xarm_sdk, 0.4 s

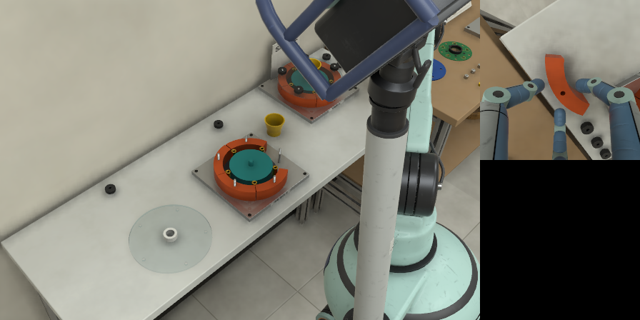R 249 -583 880, 2 14 -99, 93 37 7, 49, tips 0 -32 147, 28 16 147, -28 16 146. Base. Camera -211 755 1932, 42 -55 -72, -79 -61 1
arm.set_servo_cartesian([249.1, -583.2, 880.2, 176.1, -7.0, 112.3])
arm.set_gripper_position(292)
arm.move_thumb(0.0, -32.3, 146.7)
arm.move_index(27.9, 16.3, 146.6)
arm.move_middle(-28.3, 16.2, 146.5)
base.move(0.0, 0.0, 0.0)

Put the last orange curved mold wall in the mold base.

arm.set_servo_cartesian([248.3, -583.6, 869.1, 176.1, -7.0, 112.3])
arm.set_gripper_position(291)
arm.move_thumb(0.0, -32.0, 146.6)
arm.move_index(27.7, 16.0, 146.5)
arm.move_middle(-28.5, 16.2, 146.4)
base.move(0.0, -0.2, 0.0)
